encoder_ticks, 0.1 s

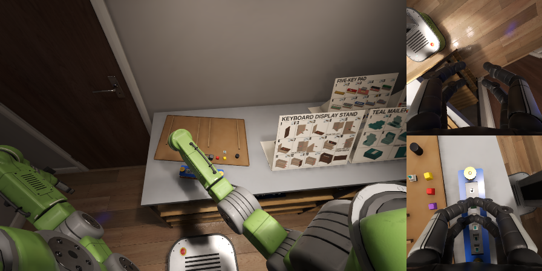R joints -33 -5 63 40 98 154 -21, 434 -49 62, -11 -39 -91, -96 27 0, 0, tips 18 -6 146, 18 5 146, -18 5 144, -18 -6 144. L joints 50 -10 76 45 123 144 -50, 363 535 139, 0 0 -100, 54 84 0, 31, tips 18 23 147, 18 -23 147, -18 -24 146, -18 23 146. Torso joints 730. Base. Head -6 52. Camera 107 -5 769, 61 -6 -79, -10 -100 0
1675,1986,2761,2507,3162,3797,1807,0,18,-6,146,18,5,146,-18,5,144,-18,-6,144,2618,1939,2908,2564,3444,3692,1481,31,18,23,147,18,-23,147,-18,-24,146,-18,23,146,730,0,0,2048,1985,2640

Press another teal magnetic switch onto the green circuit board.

1675,1987,2758,2508,3163,3796,1808,0,18,-11,145,18,9,145,-18,11,145,-18,-12,145,2617,1939,2908,2564,3444,3691,1481,31,19,23,147,18,-23,147,-18,-24,146,-18,23,146,730,0,0,2048,1984,2640
